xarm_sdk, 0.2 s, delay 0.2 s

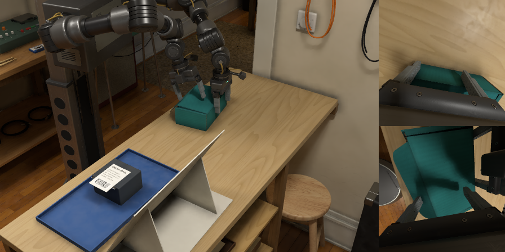R 516 -31 941, 33 -1 -94, 94 -4 33, 101. L 636 17 905, 7 0 -100, -3 -100 0, 100. Base. Camera 1173 -1489 1879, -34 75 -56, 91 41 -1
right.set_servo_cartesian([516.5, -31.3, 941.4, 160.9, 0.0, 87.8])
right.set_gripper_position(782)
left.set_servo_cartesian([636.4, 16.5, 905.2, 179.9, -4.3, -1.8])
left.set_gripper_position(772)
base.move(0.0, 0.0, 0.0)

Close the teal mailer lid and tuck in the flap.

right.set_servo_cartesian([522.4, -30.9, 946.5, 161.1, 0.2, 87.4])
right.set_gripper_position(775)
left.set_servo_cartesian([634.0, 15.8, 904.7, 179.9, -4.1, -2.5])
base.move(-0.3, 0.0, 0.0)
